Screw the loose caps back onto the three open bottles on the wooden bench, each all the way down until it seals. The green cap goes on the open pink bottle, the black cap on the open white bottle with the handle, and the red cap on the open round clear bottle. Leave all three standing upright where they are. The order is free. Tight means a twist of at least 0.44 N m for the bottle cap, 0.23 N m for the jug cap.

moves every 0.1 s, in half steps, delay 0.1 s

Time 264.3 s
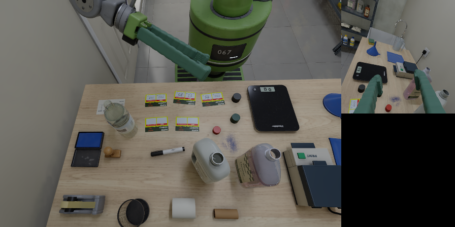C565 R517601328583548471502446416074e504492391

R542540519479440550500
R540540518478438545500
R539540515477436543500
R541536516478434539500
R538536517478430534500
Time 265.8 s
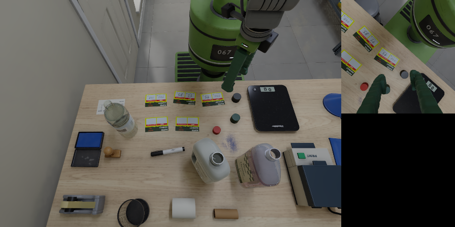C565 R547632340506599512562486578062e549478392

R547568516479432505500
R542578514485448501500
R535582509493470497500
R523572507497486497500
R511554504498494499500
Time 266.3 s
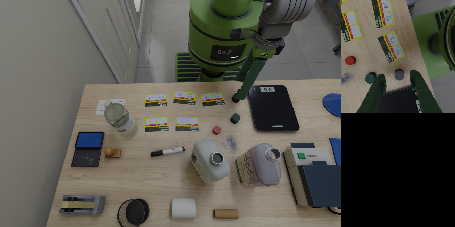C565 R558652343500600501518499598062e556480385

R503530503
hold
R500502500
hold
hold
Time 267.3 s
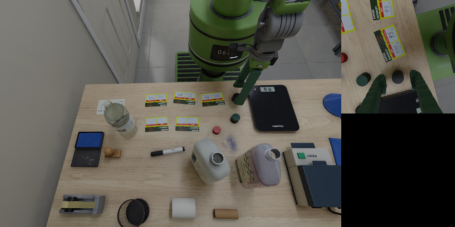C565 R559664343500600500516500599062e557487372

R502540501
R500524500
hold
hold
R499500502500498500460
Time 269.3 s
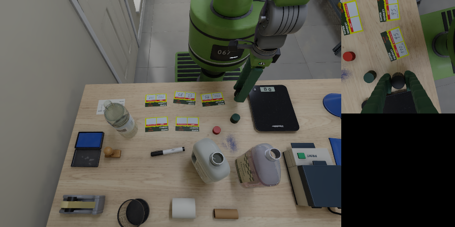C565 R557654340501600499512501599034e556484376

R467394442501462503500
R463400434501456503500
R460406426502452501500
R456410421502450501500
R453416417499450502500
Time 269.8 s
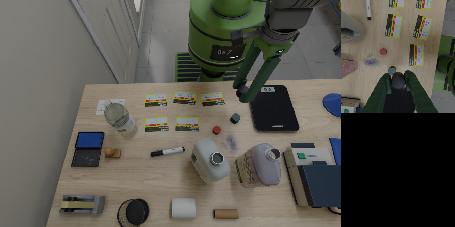C565 R548626322501600500472500596034e552477392

R450422412499450502500
R448430407499450502500
R445438404499450502500
R443448398499450502500
R443458398499450502500
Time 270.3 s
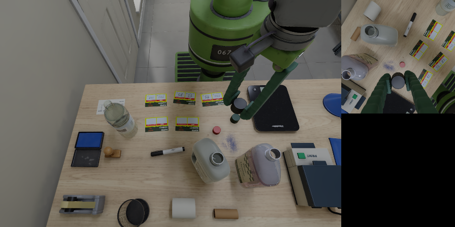C565 R534606298501600501431500573034e548481385

R446476402497452501500
R452490415497456501500
R464500437497468501500
R476506456497480501500
R487506478
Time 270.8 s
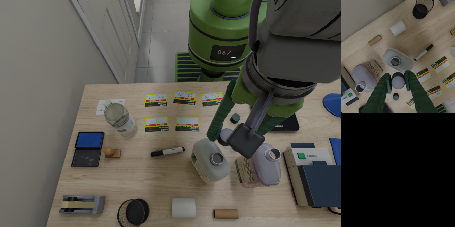C565 R522601276500600501409500542034e541491367

hold
hold
hold
R509500488500498500500
R518500477500496500500
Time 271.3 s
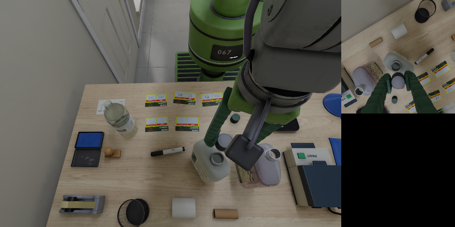C565 R521602274500600500408500540034e541493365

R519502473500496500500
R516502476
R509500488498498499500
hold
hold
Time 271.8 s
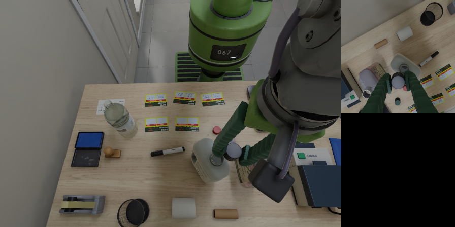C565 R525602269500600500407500537034e542496361

R500500500
hold
R494504498
R488506498500502500500
R478510496500504500500
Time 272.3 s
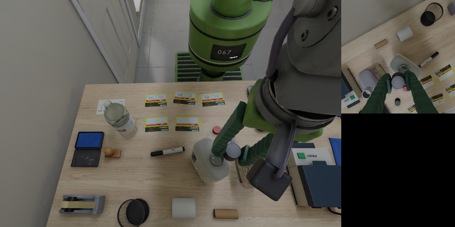C565 R524602268500600500407500537034e542496361

R474512494500504500500
R476514495500504500500
R484514496
R493514497
R498514499
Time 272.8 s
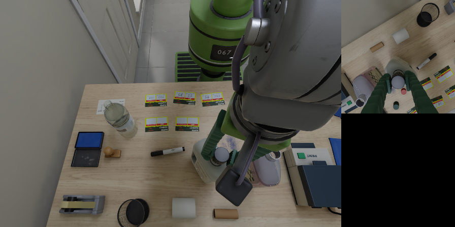C565 R519606267500600500408500540034e539498358

R500516500
R500516500
R500516500
R500516500
R500514500
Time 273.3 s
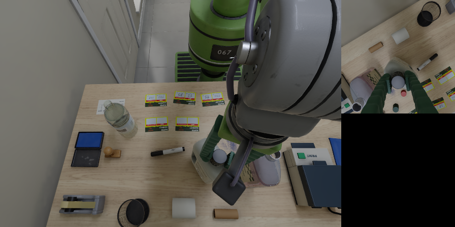C565 R518610267500600500408500540034e539499357

R500512500
hold
R500508500
hold
hold
R500510500500534500500
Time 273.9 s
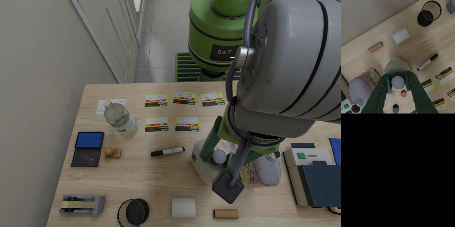C565 R519611267500600500408500540034e539499357

R500512500500568500500
R500512500501590498500
R500512500501604498500
R500512500501608498500
R500512500501610498500
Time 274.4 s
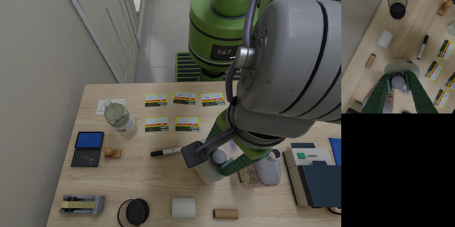C565 R518611267500600500450500587034e539499357

R500512500501612498500
R500512500500610500500
R500512500500610500500
R500512500500610500500
R500512500500610500500
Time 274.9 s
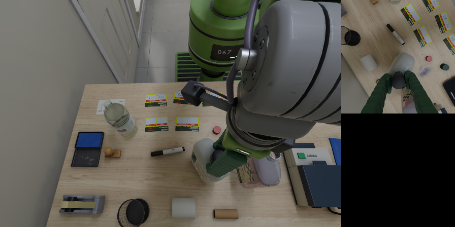C565 R519611267500600500550500587034e539499357

R500512500500612500500
R500512500500612500500
R500512500500610500500
R500512500500610500500
R500512500500610500500
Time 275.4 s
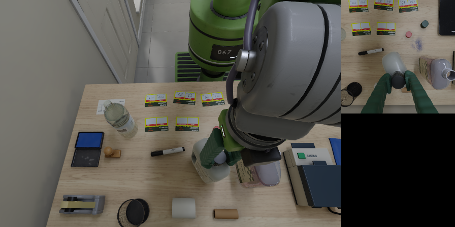C565 R519611267500600500600500500034e539500357

R500512500500610500500
R500512500500612500500
R500512500500612500500
R500512500500610500500
R500512500500610500500
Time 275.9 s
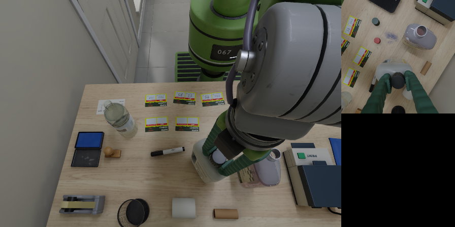C565 R518612267500600500550500413034e539500357

R500512500500610500500
R500512500500610500500
R500512500500612500500
R500512500500612500500
R500512500500610500500
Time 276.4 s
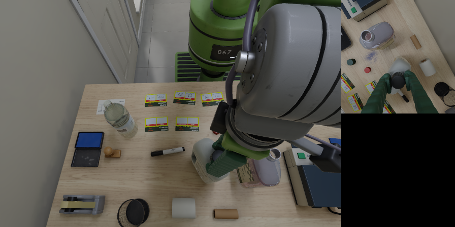C565 R518612267500600500450500413034e539500357

R500512500500610500500
R500510500500606500500
R500508500500584500500
R500504500500556500515
R500504500500528500500
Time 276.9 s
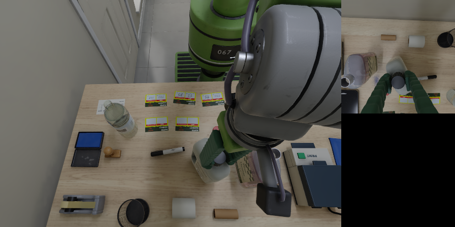C565 R518612267500600500400500490034e538500357

hold
R500504500500502500500
hold
hold
hold
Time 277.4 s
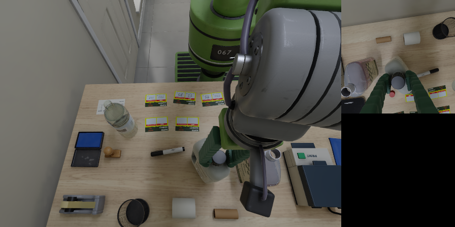C565 R518612267500600500400500503042e538500357

hold
R500500500500494500500
R500500500500468500500
R500498500500436500500
R500498500500410500500
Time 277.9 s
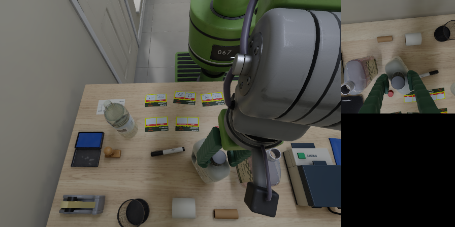C565 R518612267500600500400500492049e538500357

R500500500500396500500
R500502500500390500500
R500500500500388500500
R500500500500388500500
R500500500500388500500
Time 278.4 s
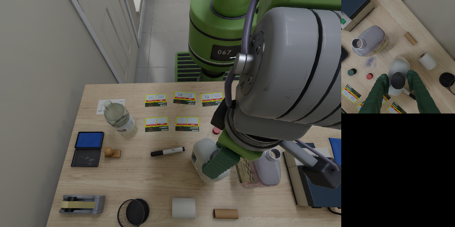C565 R518612267500600500450500413049e539499357

R500500500500390500500
R500500500500390500500
R500500500500388500500
R500500500500388500500
R500500500500390500500
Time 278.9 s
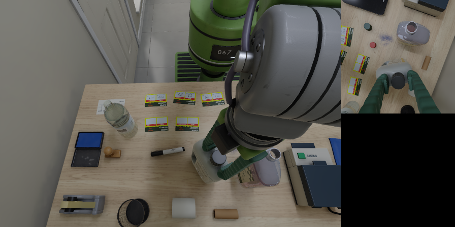C565 R518612267500600500552500415049e539499357

R500500500502390501500
R500502500502388501500
R501502498500388500500
R500500500500388500500
R500498500500388500500
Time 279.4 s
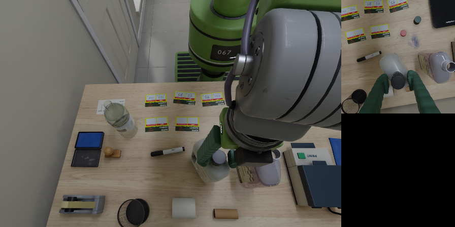C565 R519612267500600500600500504049e539500357

R500500500500390500500
R500500500500390500500
R500500500500388500500
R500500500500388500500
R500500500500390500500
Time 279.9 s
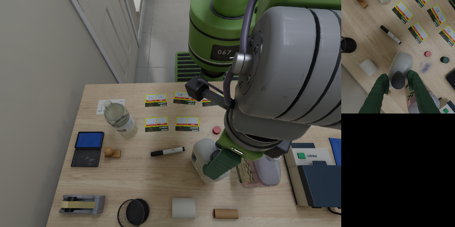C565 R519612267500600500544500590049e538500357

R500500500500394500496
R500500500500416500500
R500500500500446500460
R500500500500474500460
R500500500500492500460
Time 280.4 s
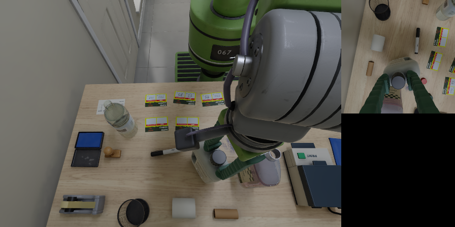C565 R518612267500600501460500592037e538500356

hold
hold
hold
hold
hold
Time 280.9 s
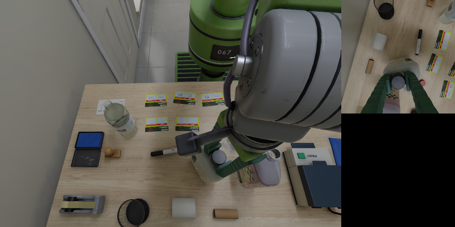C565 R518612267500600501459500591034e538500356

R500506500
R500510500498506499500
R500510500500532500500
R500512500500564500500
R500512500500590500500
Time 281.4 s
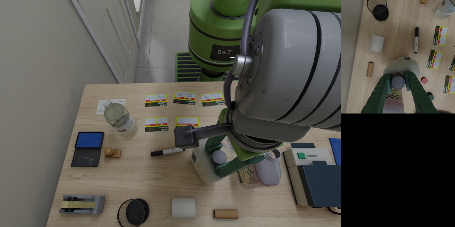C565 R518612267500600500475500597034e538500356

R500512500500606500500
R500512500500612500500
R500512500500614500500
R500512500500612500500
R500512500500612500500
